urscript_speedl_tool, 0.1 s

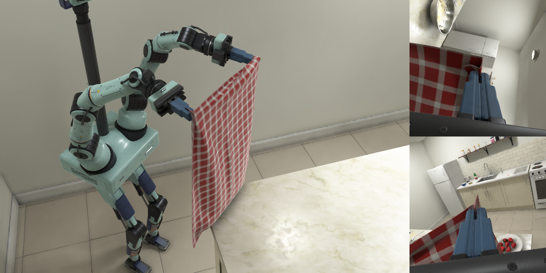R -75 736 909, 67 2 -74, -74 17 -66, 2. L 113 773 1237, 91 17 -38, 16 -98 -7, 2. Camera 2235, -3 67 74, 100 4 0

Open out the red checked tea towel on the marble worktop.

speedl(in_tool([0.000, 0.000, 0.000, 0.00, 0.00, 0.00]), a=5) # right
rq_move(254) # right
speedl(in_tool([0.000, 0.000, 0.000, 0.00, 0.00, 0.00]), a=5) # left
rq_move(254) # left
